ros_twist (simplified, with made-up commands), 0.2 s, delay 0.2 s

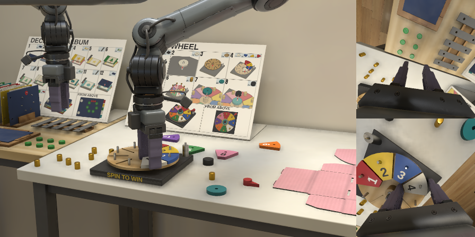R 224 -40 45, 0 0 -100, -71 -71 0, 66. L 379 321 109, 0 0 -100, 99 17 0, 38. Base. Camera -765 -542 421, 89 39 -24, 40 -92 -1

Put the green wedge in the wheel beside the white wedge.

right_twist: {linear: {x: 0.029, y: -0.003, z: 0.142}, angular: {x: 0.00, y: 0.00, z: 0.35}}
right_gripper: {position: 0.071}
left_twist: {linear: {x: 0.000, y: 0.000, z: 0.000}, angular: {x: 0.00, y: 0.00, z: 0.00}}
left_gripper: {position: 0.038}
cmd_vel: {linear: {x: 0.000, y: 0.000}, angular: {z: 0.00}}
